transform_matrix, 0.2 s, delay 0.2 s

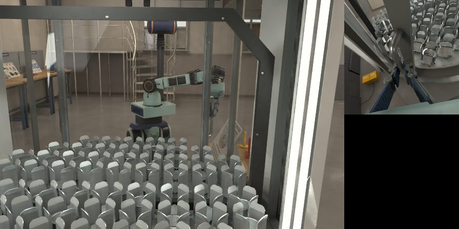R 821 -103 442, 53 -56 -64, -72 -69 0, 13. Base. Camera 1937 -1072 779, -81 53 -23, 54 84 2
matrix: 0.443 -0.721 0.533 0.821 -0.458 -0.693 -0.556 -0.103 0.770 0.002 -0.638 0.442; gripper: 0.013
base: 0.000 0.000 0.000

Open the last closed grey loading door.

matrix: 0.446 -0.713 0.541 0.821 -0.450 -0.701 -0.553 -0.100 0.774 0.003 -0.633 0.443; gripper: 0.034
